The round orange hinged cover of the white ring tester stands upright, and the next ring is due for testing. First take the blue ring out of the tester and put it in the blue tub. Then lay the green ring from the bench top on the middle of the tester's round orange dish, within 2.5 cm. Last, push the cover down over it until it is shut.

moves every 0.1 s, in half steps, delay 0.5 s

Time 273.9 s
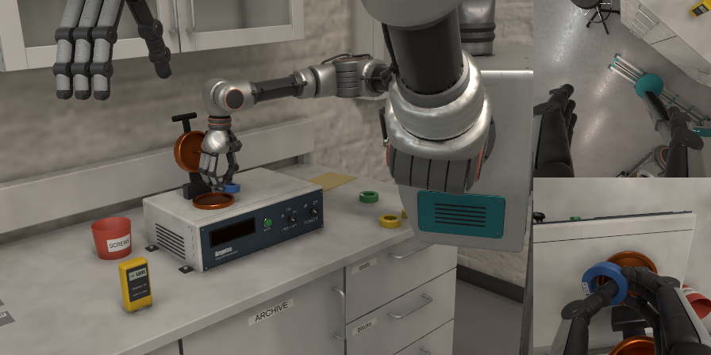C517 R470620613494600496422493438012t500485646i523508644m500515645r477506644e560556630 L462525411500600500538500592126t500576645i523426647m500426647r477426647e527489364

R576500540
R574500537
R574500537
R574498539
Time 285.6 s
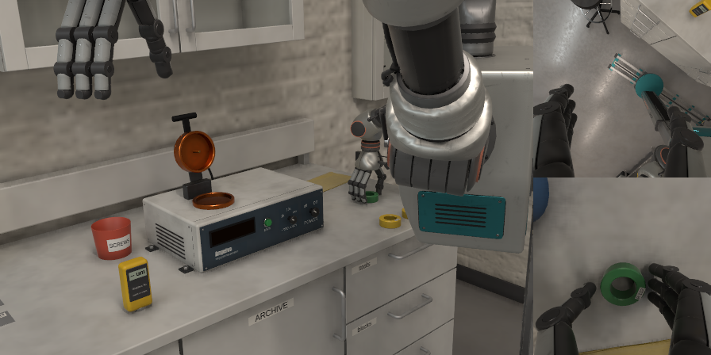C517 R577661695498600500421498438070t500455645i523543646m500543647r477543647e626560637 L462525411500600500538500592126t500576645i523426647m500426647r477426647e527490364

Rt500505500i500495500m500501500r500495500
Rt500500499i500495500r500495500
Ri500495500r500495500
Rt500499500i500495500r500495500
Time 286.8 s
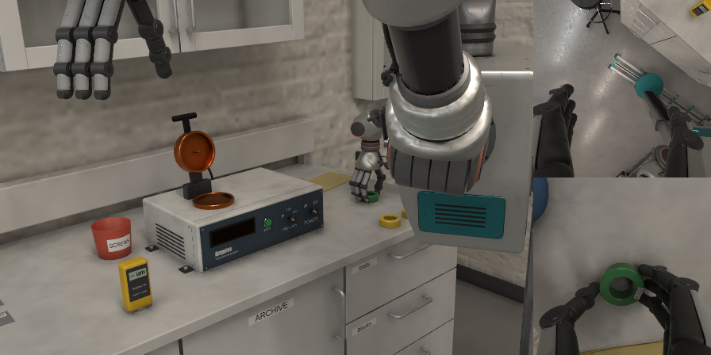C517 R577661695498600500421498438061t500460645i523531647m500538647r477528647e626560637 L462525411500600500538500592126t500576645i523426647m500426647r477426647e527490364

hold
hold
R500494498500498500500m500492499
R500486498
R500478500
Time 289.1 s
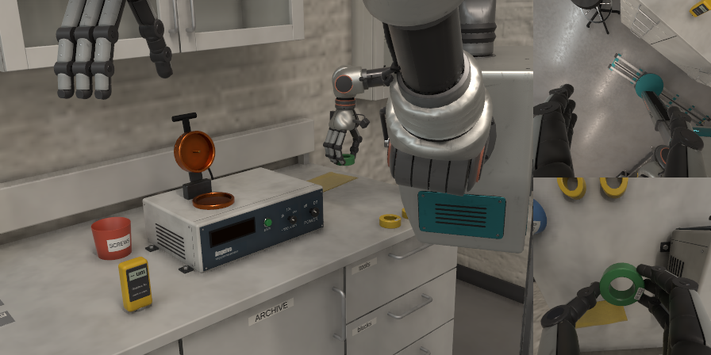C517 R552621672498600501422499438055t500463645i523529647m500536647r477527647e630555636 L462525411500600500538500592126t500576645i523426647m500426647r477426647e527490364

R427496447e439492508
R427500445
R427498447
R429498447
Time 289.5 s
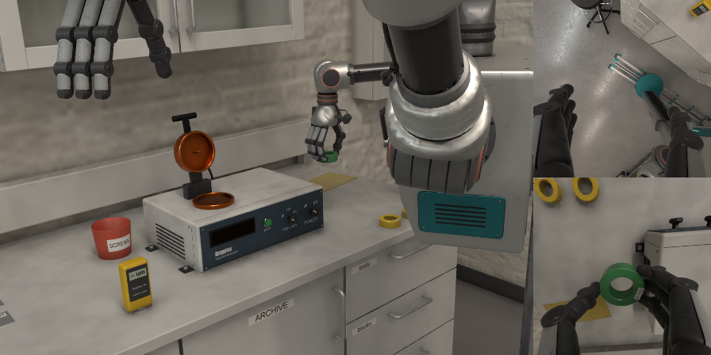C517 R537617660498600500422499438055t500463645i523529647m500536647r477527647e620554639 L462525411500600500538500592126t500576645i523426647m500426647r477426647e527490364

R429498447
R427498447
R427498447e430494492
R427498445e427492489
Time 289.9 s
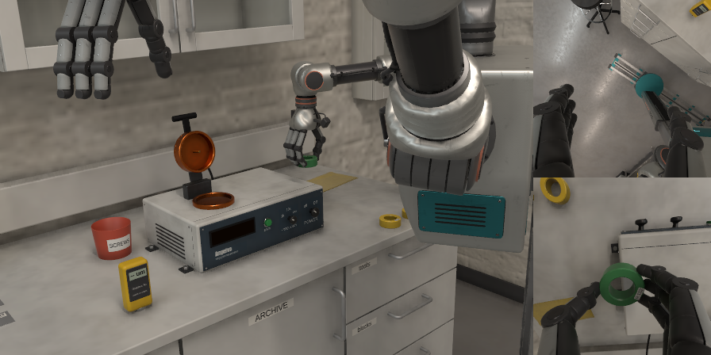C517 R519616647498600500422499438055t500463645i523529647m500536647r477527647e606553640 L462525411500600500538500592126t500576645i523426647m500426647r477426647e527489364

R427498445e427494485
R427498447
R427496447
R425498448
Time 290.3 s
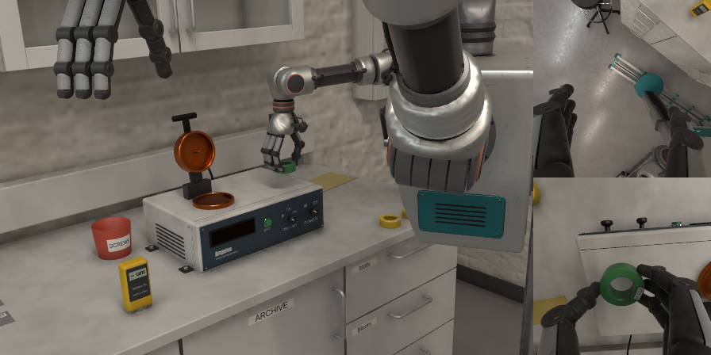C517 R505616637498600500422499438055t500463645i523529647m500536647r477527647e590553639 L462525411500600500538500592126t500576645i523426647m500426647r477426647e527489364

R424500452
R420502460
R421506466
R430512474
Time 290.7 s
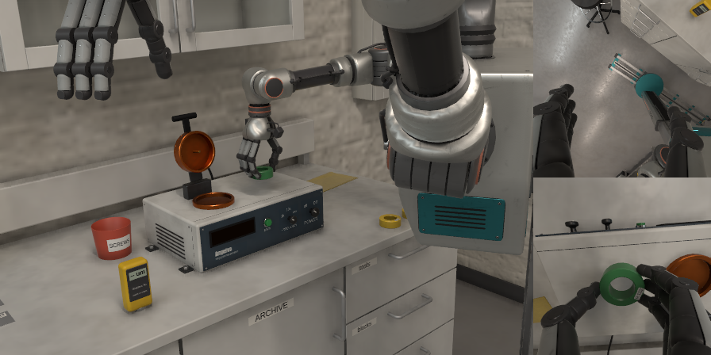C517 R489616625498600500422499438055t500463645i523529647m500536647r477527647e573552635 L462525411500600500538500592126t500576645i523426647m500426647r477426647e527490364

R442516482e445506467
R465524493e467504479
R488530498
R502522500
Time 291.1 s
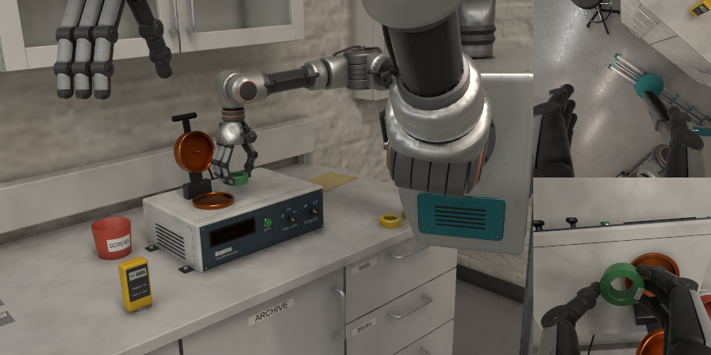C517 R472617616498600500422499438055t500463645i523529647m500536647r477527647e556553627 L462525411500600500538500592126t500576645i523426647m500426647r477426647e527490364

hold
hold
hold
R498504502
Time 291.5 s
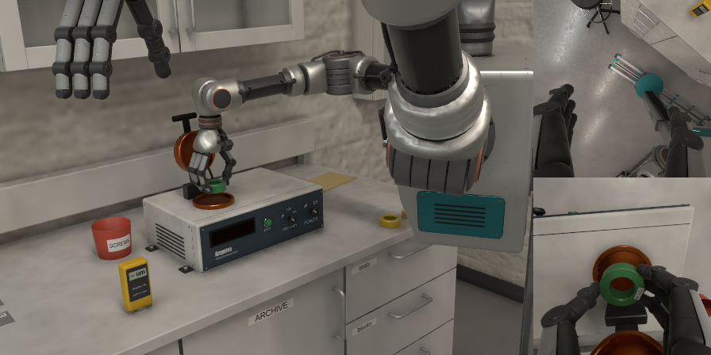C517 R462623612498600500422499438055t500463645i523529647m500536647r477527647e548555622 L462525411500600500538500592126t500576645i523426647m500426647r477426647e527490364

R497510505
R497514505
R498512502
R500510500
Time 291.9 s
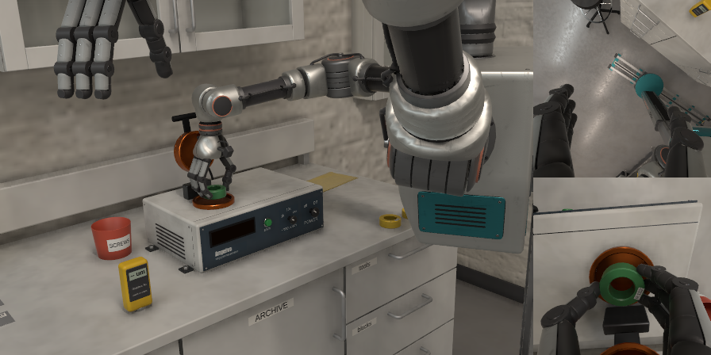C517 R462623613498600500422498438055t500463645i523529647m500536647r477527647e548556622 L462525411500600500538500592126t500576645i523426647m500426647r477426647e527490364

R500506498
R500504500
R500502500
hold
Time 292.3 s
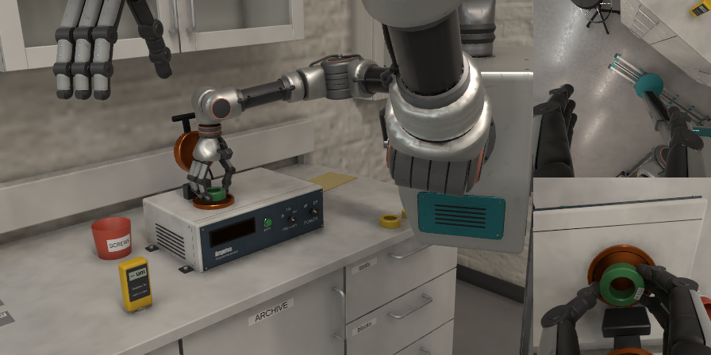C517 R461626613498600500422498438055t500463645i523529647m500536647r477527647e547557622 L462525411500600500538500592126t500576645i523426647m500426647r477426647e527490364

hold
hold
R500502500
hold
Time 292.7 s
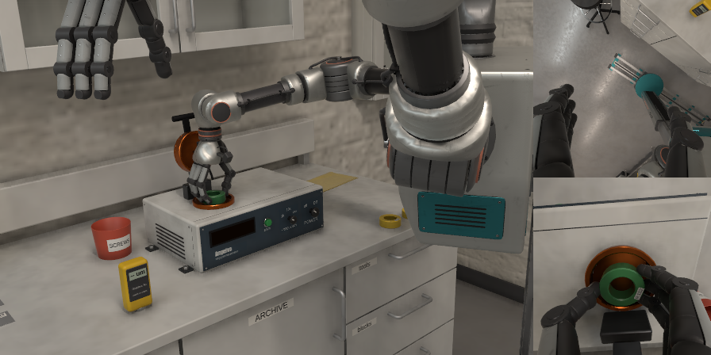C517 R461628613498600500422498438055t500463645i523529647m500536647r477527647e547558622 L462525411500600500538500592126t500576645i523426647m500426647r477426647e527490364

R500502500
hold
hold
hold
hold
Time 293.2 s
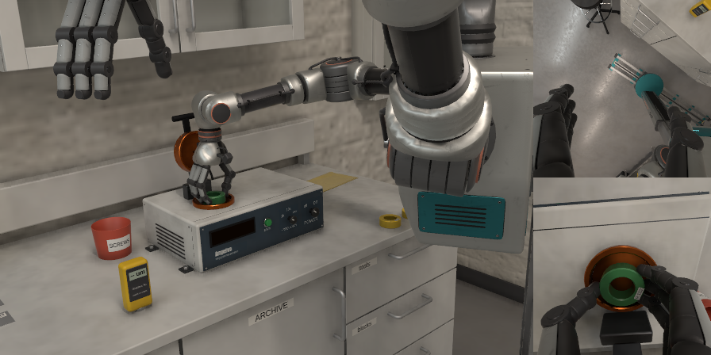C517 R461628613498600500422498438055t500463645i523529647m500536647r477527647e547558622 L462525411500600500538500592126t500576645i523426647m500426647r477426647e527490364

Rt500494500i500506500m500506500r500506500
Rt500491500i500507500m500508500r500507500
Rt500489500i500507500m500509500r500507500
Rt500486499i500508500m500505500r500506500
Rt500485499i500509500
Rt500483500i500509501m500504500r500504501
R502502500
hold
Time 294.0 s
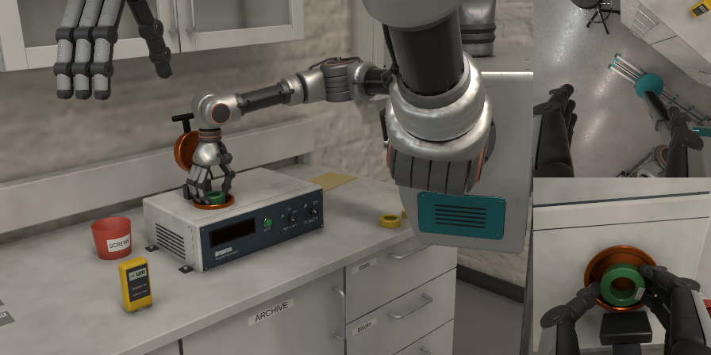C517 R461628613498600500422499438059t500462645i523530646m500539647r477531646e547558621 L462525411500600500538500592126t500576645i523426647m500426647r477426647e527490364

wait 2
R502496500
R504490501
R504482501t500500501i500501500m500498500r500498500
R504476501t500504500i500497500
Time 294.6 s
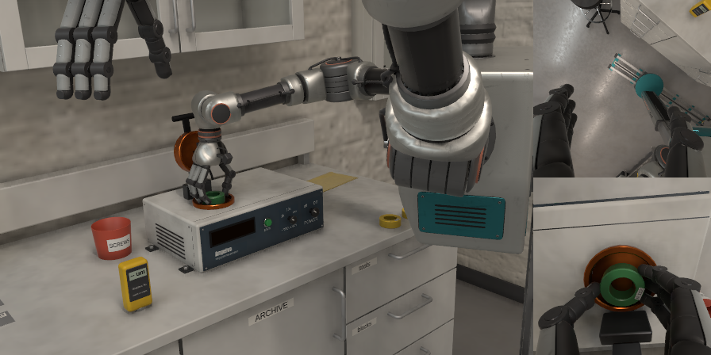C517 R461628613498600500422499438060t500461644i523530646m500539646r477531646e547558622 L462525411500600500538500592126t500576645i523426647m500426647r477426647e527490364

R502468498502500502500t500507500i500496500
R503464496505502503500t500503500m500499500r500499500
R505454497509502506500
R505444495513502507500t500499500i500501500
R505434495516500511500e520462512
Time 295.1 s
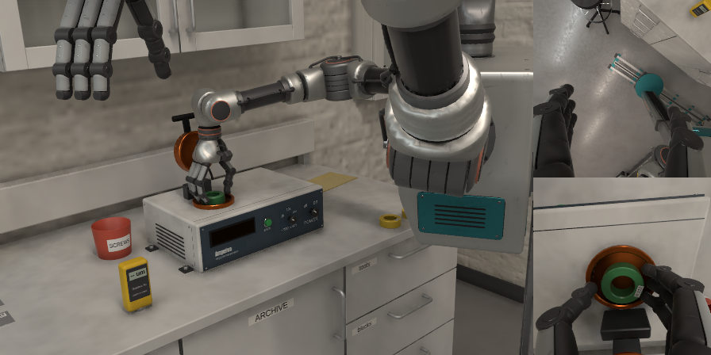C517 R461625613498600500422498438068t500455645i523535647m500541647r477533647e548557622 L462525411500600500538500592126t500576645i523426647m500426647r477426647e527490364

R507428497520500514500
R508428500523500517500
R508432500523500517500
R506430501523500519500
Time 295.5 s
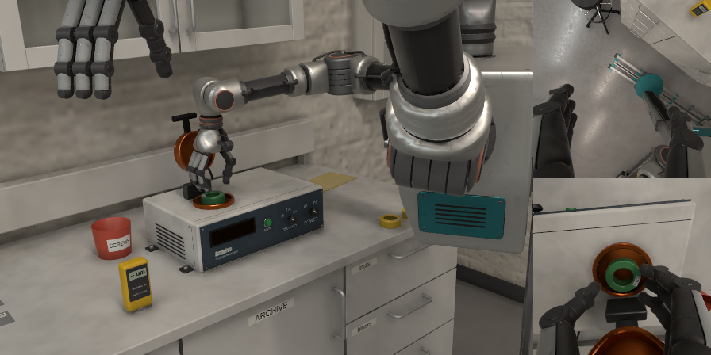C517 R462616613494600505421499438062t500460645i523532647m500539646r477531647e550552624 L462525411500600500538500592126t500576645i523426647m500426647r477426647e527490364

R504430501523500519500
R503434505523500519500e516470503
R500434512525500517500
R492436521523500517500
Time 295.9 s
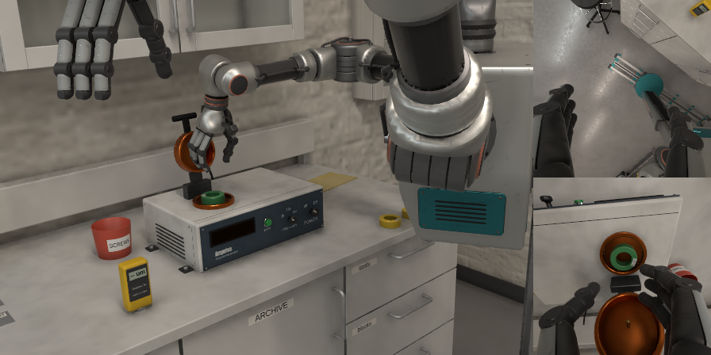C517 R464599613482596523421500438062t500459645i523533647m500539646r477531647e555545627 L462525411500600500538500592126t500576645i523426647m500426647r477426647e527489363

R484438527521502516500
R481446533520502514500
R481452533516500513500
R482462527514500511500
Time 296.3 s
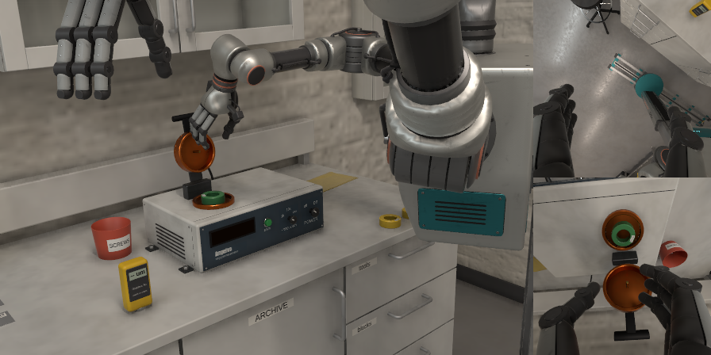C517 R464585614470588537421499438062t500459645i523533647m500539646r477531647e559539628 L462525411500600500538500592126t500576645i523426647m500426647r477426647e527490364

R488470518511500508500
R494484509
R497496504502500502500
hold
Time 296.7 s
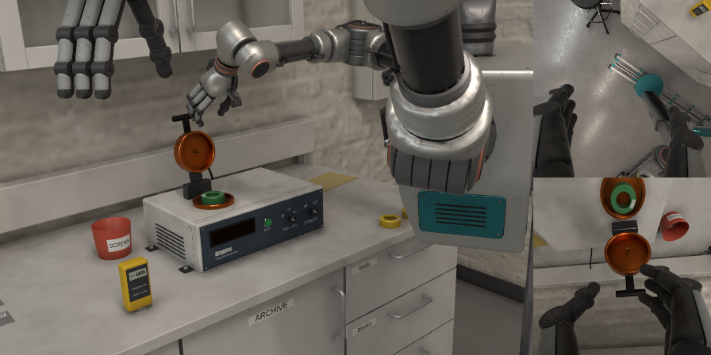C517 R460571621460576551421499439062t500459645i523533647m500539646r477531647e560536628 L462525411500600500538500592126t500576645i523426647m500426647r477426647e527489364

hold
R495500507
R487500516
R479500522498498498500
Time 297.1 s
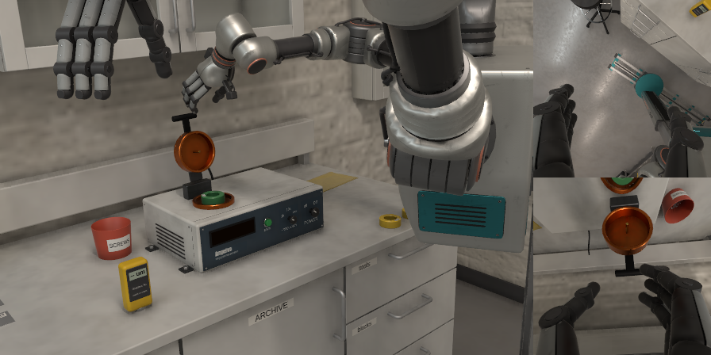C517 R458567624457572554421499439062t500459645i523533647m500539646r477531647e560535628 L462525411500600500538500592126t500576645i523426647m500426647r477426647e527489364

R476502530e487492491
R471502533498500498500e487494491
R470498537498500498500
R468500538496500497500
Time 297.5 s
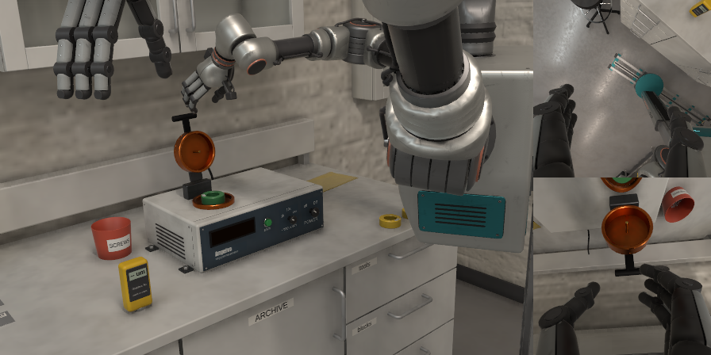C517 R457567625457572554421499439062t500459645i523533647m500539646r477531647e560536628 L462525411500600500538500592126t500576645i523426647m500426647r477426647e527489364

R468502538
R468506538498498500500
R470510537
R475518532500500500500
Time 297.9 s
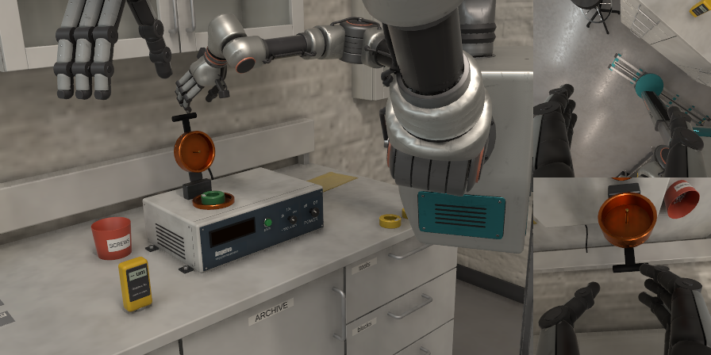C517 R452567631458574553421500438062t500459645i523533647m500539646r477531647e557535626 L462525411500600500538500592126t500576645i523426647m500426647r477426647e527489364

R481522523
R487522514
R495522507
hold
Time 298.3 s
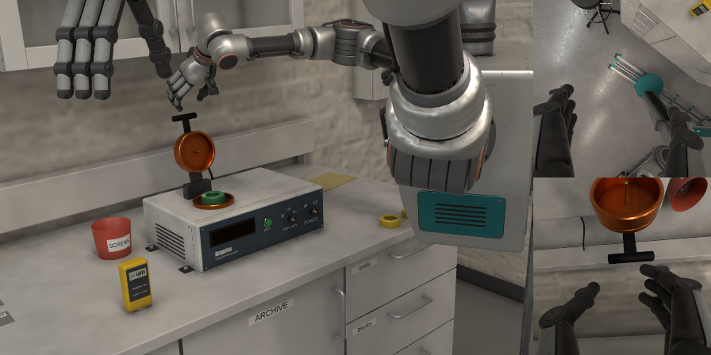C517 R445568640459576551422500438062t500459645i523533647m500539646r477531647e552536623 L462525411500600500538500592126t500576645i523426647m500426647r477426647e527489364

hold
R500500500
hold
R500500498
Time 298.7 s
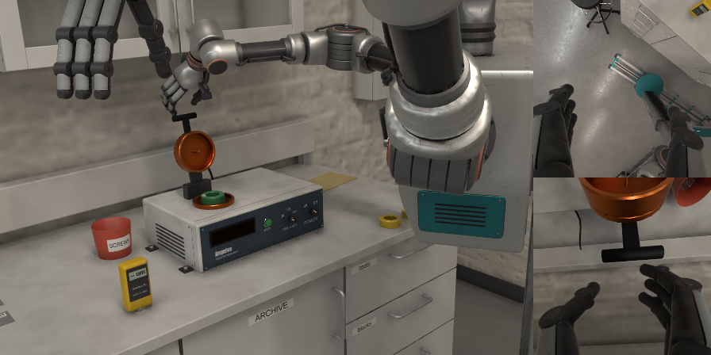C517 R441573644459576551422500438062t500459645i523533647m500539646r477531647e549539622 L462525411500600500538500592126t500576645i523426647m500426647r477426647e527489364

R504502493
R509502487
R513500484502502500500
R516498481e515494507
R522498474502500502500i500499500e518488510
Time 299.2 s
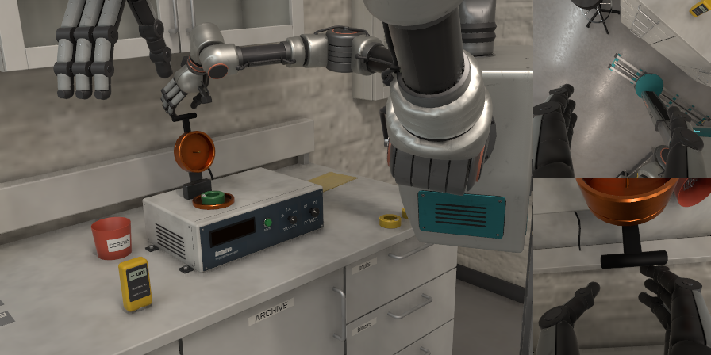C517 R441574644459575551422500438062t500459645i523533647m500539646r477531647e550539622 L462525411500600500538500592126t500576645i523426647m500426647r477426647e527489364

R525498468i500498500e522496513
R527500467504498501500e520500512
R529504465
R530508463504500501500i500498499
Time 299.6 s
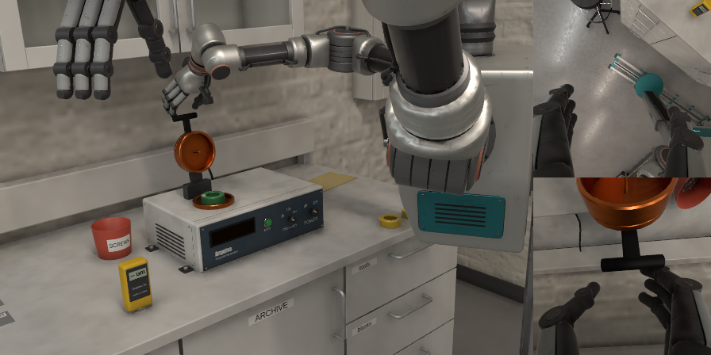C517 R443574641459575552421500439062t500459645i523533647m500539646r477531647e552539623 L462525411500600500538500592126t500576645i523426647m500426647r477426647e527489364

R530508463
R530512463504500501500
R527516465504500503500i500501500
R527518467i500501501
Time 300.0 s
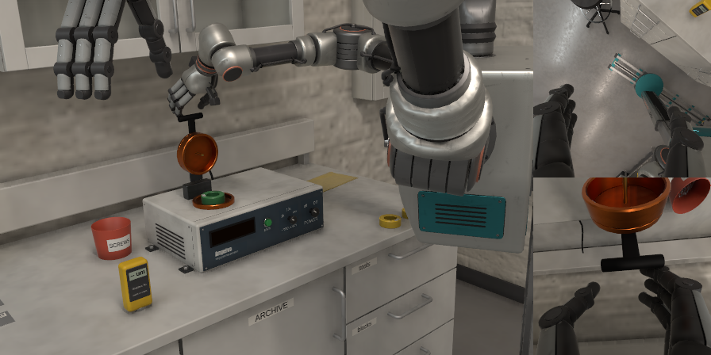C517 R449573634457573554422499438062t500459645i523533647m500539646r477531647e556538626 L462525411500600500538500592126t500576645i523426647m500426647r477426647e527490364

R527520467504500501500i500502501
R527524467504500501500i500502501
R525524468504500501500i500501501e504504503
R523524468504500501500e504502503
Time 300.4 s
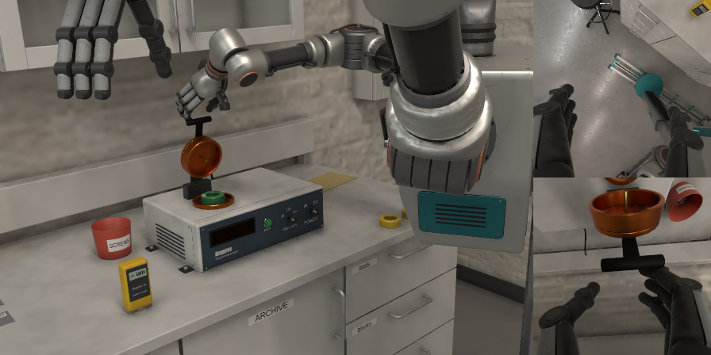C517 R455575627456571555421499438062t500459645i523532646m500539646r477531647e559539628 L462525411500600500538500592126t500576645i523426647m500426647r477426647e527490364

R523526468504500503500i500499501
R522530470i500498500
R522532474502500500500i500498499
R521534476504500501500i500499499
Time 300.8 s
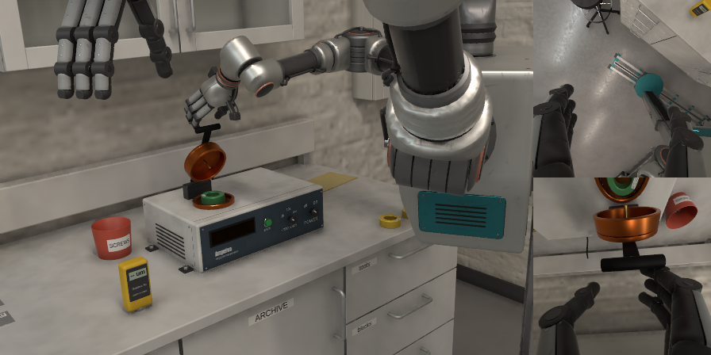C517 R461579619455569557421499438062t500459645i523534647m500539646r477531647e561541629 L462525411500600500538500592126t500576645i523426647m500426647r477426647e527489364

R521534478504500503500i500501499
R519536477504500503500i500502498
R518538479
R516540481504500503500i500502499
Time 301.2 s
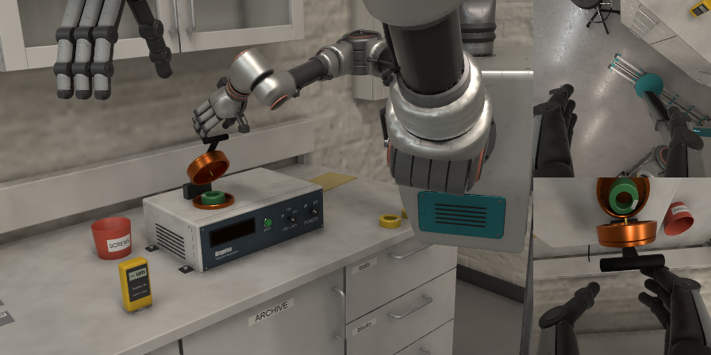C517 R466585612453567558421499438062t500459645i523532647m500539646r477531647e561544630 L462525411500600500538500592126t500576645i523426647m500426647r477426647e527489364

R514542482504500503500i500501501
R511544484504500501500i500498502e491518496
R509542485504500501500i500496502e489514496
R508536489504500503500
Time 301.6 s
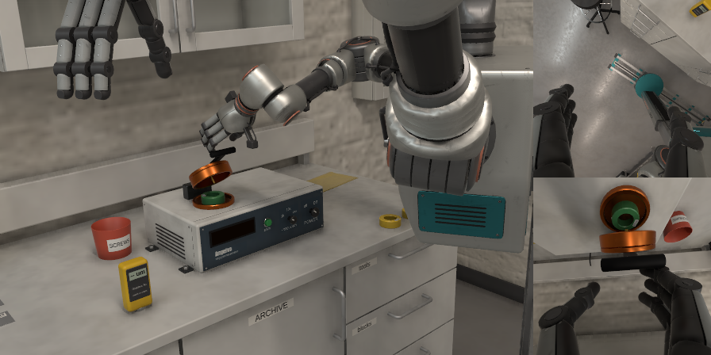C517 R471593607452564560421500438062t500459645i523533645m500539646r477531647e561548630 L462525411500600500538500592126t500576645i523426647m500426647r477426647e527489364

R506532491i500497501
R505530493
R503524496502500500500i500501500
R502518498i500503498
